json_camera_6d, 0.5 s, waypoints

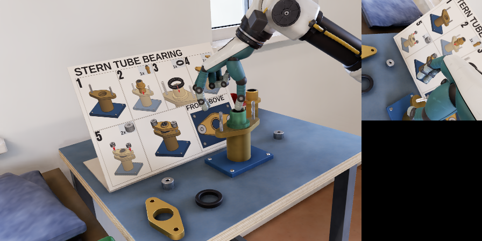R 86 -35 676, 8 94 34, -94 -4 35, 54, tips 15 13 125, 24 81 126, 7 81 125, -10 41 66, -21 39 59. Base. Camera 383, -9 -93 -34
{"arm": {"position": [0.086, -0.035, 0.676], "rotation": [-0.339, 0.351, -0.873, -0.937, -0.043, 0.346], "gripper": 0.054, "thumb": [0.015, 0.013, 0.125], "index": [0.024, 0.081, 0.126], "middle": [0.007, 0.081, 0.125], "ring": [-0.010, 0.041, 0.066], "little": [-0.021, 0.039, 0.059]}, "base": [0.000, 0.000, 0.000]}

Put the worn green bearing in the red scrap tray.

{"arm": {"position": [0.116, -0.057, 0.729], "rotation": [-0.805, 0.272, -0.527, -0.586, -0.236, 0.775], "gripper": 0.054, "thumb": [0.015, 0.012, 0.125], "index": [0.023, 0.082, 0.126], "middle": [0.007, 0.082, 0.125], "ring": [-0.010, 0.041, 0.066], "little": [-0.021, 0.039, 0.059]}, "base": [0.000, 0.000, 0.000]}
